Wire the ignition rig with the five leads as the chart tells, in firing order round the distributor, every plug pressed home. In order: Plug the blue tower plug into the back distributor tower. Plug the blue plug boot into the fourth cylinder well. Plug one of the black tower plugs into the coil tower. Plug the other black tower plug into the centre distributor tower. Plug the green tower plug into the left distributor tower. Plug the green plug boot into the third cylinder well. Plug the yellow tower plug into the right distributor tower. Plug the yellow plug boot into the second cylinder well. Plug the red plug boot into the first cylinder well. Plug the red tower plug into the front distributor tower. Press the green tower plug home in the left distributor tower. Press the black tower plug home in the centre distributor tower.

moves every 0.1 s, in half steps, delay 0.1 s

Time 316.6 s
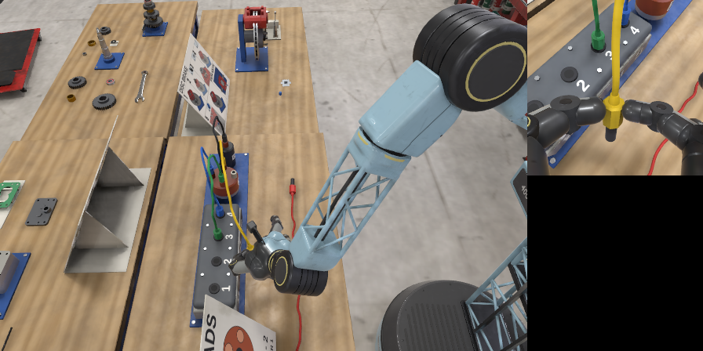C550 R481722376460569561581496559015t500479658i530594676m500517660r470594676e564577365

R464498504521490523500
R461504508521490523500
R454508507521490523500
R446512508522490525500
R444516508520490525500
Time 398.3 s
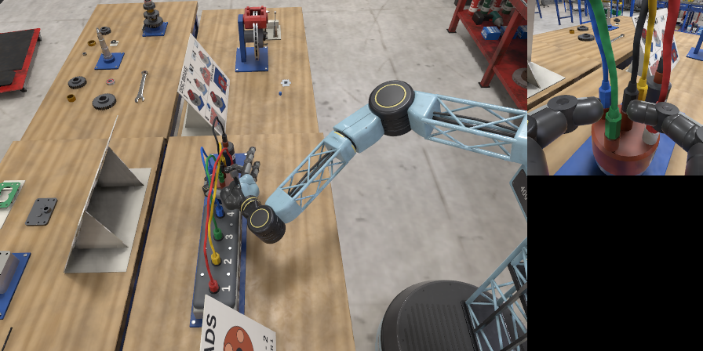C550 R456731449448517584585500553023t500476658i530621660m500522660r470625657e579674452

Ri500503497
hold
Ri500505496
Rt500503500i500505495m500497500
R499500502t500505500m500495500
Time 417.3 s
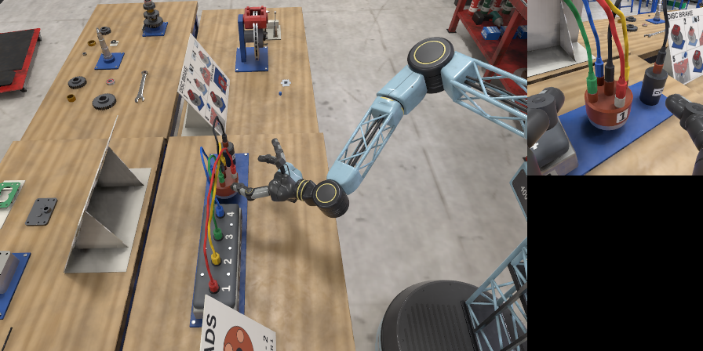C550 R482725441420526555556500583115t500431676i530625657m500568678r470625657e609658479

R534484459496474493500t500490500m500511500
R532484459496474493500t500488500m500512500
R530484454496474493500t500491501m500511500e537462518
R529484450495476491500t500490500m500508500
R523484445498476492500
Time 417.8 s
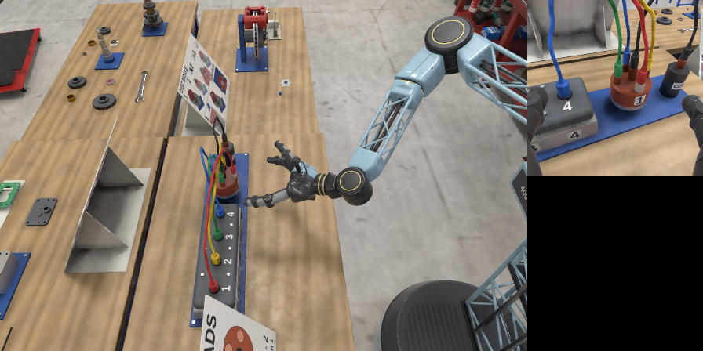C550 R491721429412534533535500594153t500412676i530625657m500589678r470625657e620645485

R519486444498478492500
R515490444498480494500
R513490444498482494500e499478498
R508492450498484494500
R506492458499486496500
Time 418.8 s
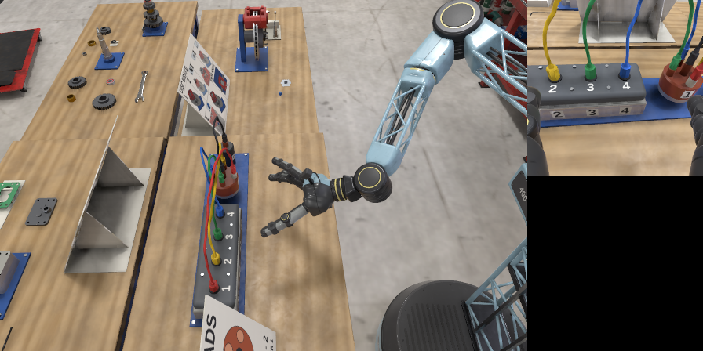C550 R496717408409541511511499599153t500407676i530625657m500591678r470625657e619635484

hold
hold
hold
hold
hold
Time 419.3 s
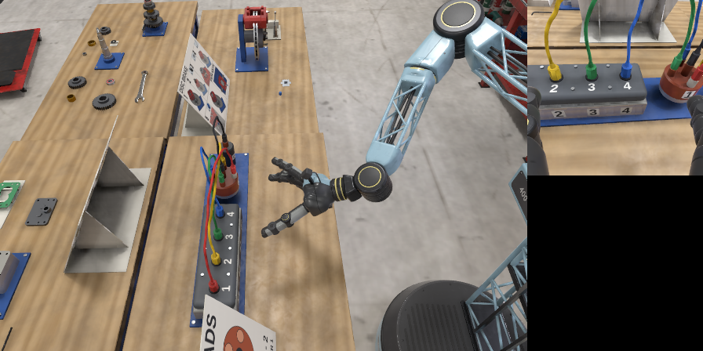C550 R496717408409541510511499599153t500407676i530625657m500591678r470625657e619635484

hold
hold
hold
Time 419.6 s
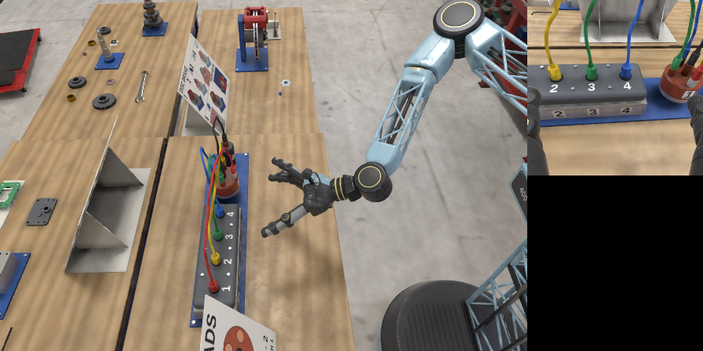C550 R496717408409541510511499599153t500407676i530625657m500591678r470625657e619635484

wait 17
R500500500
done
